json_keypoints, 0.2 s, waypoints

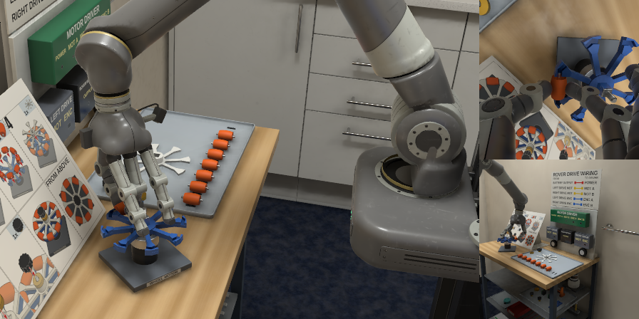R 565 107 898, -10 9 -99, -74 65 14, 16, tips 0 -22 175, 30 94 177, 0 18 178, -30 108 170. Camera 221 1160 1640, 12 -85 -51, -99 -16 5
{"arm": {"points": [576.8, 96.2, 1017.1, 578.0, 95.4, 895.8, 551.1, 119.1, 900.7], "thumb": [0.0, -21.6, 175.4], "index": [30.3, 94.3, 176.7], "middle": [0.0, 17.9, 177.6], "ring": [-30.3, 107.8, 170.4]}}

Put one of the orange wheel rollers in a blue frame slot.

{"arm": {"points": [576.8, 96.3, 1017.2, 573.0, 99.7, 896.8, 555.9, 114.8, 899.9], "thumb": [0.0, -22.1, 175.4], "index": [30.3, 94.2, 176.8], "ring": [-30.3, 108.2, 169.8]}}
